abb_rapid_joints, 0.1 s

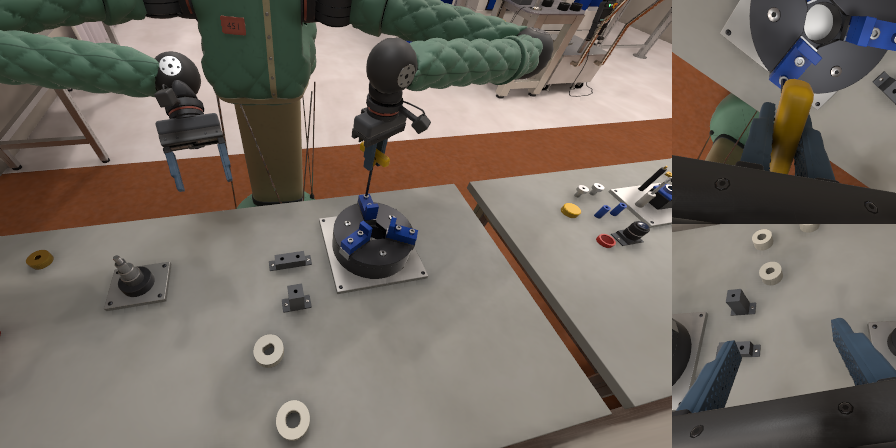R joints 94 47 -101 139 -147 74 87, 652 -70 230, 75 22 -62, 28 -96 0, 80. L joints 78 64 -73 130 -91 97 97, 590 284 216, 0 0 -100, 54 -84 1, 17. Torso joints 680. Camera 1131 113 648, -64 12 -76, 11 99 6
T_ROB_R: MoveAbsJ [94.2,46.7,-101.2,138.8,-146.6,74.4,87.1], vmax, fine, tool0;
T_ROB_R: g_MoveTo 80.2;
T_ROB_L: MoveAbsJ [77.7,64.2,-73.3,129.6,-91.1,97.2,97.3], vmax, fine, tool0;
T_ROB_L: g_MoveTo 17.3;
Set_torso [679.9];

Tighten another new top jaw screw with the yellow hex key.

T_ROB_R: MoveAbsJ [94.2,46.7,-101.2,138.7,-146.7,74.4,87.2], vmax, fine, tool0;
T_ROB_L: MoveAbsJ [77.2,64.3,-73.1,129.6,-91.2,97.1,69.2], vmax, fine, tool0;
T_ROB_L: g_MoveTo 0.0;
